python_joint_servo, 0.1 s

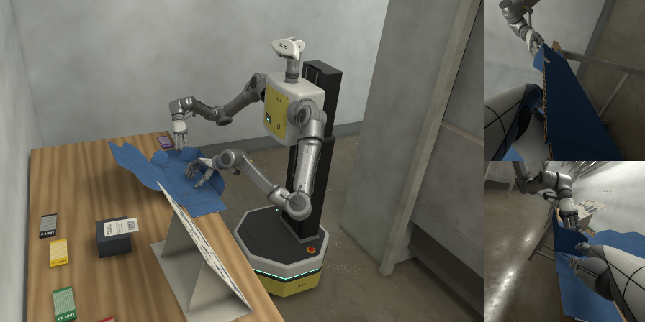R joints 14 42 -4 123 86 -81 -33, 512 -228 9, 3 27 -96, 27 93 27, 40, tips 30 104 101, 29 155 104, 5 166 110, -19 153 110. L joints 24 42 -42 133 31 -57 -26, 563 94 19, 64 -4 -77, -7 99 -10, 60, tips 12 -13 135, 25 -89 136, 7 -89 135, -11 -90 132. Torso joints 604. Base. Camera 1030 1543 1009, -38 -78 -50, -91 41 5
right.servo_j([0.244, 0.726, -0.067, 2.139, 1.504, -1.419, -0.574])
right.gripper.move(0.040)
right.move_thumb(0.030, 0.104, 0.101)
right.move_index(0.029, 0.155, 0.104)
right.move_middle(0.005, 0.166, 0.110)
right.move_ring(-0.019, 0.153, 0.110)
left.servo_j([0.426, 0.741, -0.736, 2.314, 0.544, -0.998, -0.457])
left.gripper.move(0.060)
left.move_thumb(0.012, -0.013, 0.135)
left.move_index(0.025, -0.089, 0.136)
left.move_middle(0.007, -0.089, 0.135)
left.move_ring(-0.011, -0.090, 0.132)
torso.move(0.604)
base.move(0.000, 0.000, 0.000)

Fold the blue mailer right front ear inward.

right.servo_j([0.276, 0.729, -0.059, 2.101, 1.539, -1.432, -0.467])
right.move_middle(0.005, 0.166, 0.109)
right.move_ring(-0.019, 0.157, 0.105)
left.servo_j([0.423, 0.740, -0.743, 2.296, 0.554, -0.987, -0.468])
left.gripper.move(0.062)
left.move_thumb(0.012, -0.011, 0.134)
left.move_index(0.028, -0.092, 0.136)
left.move_middle(0.006, -0.089, 0.136)
left.move_ring(-0.011, -0.089, 0.132)
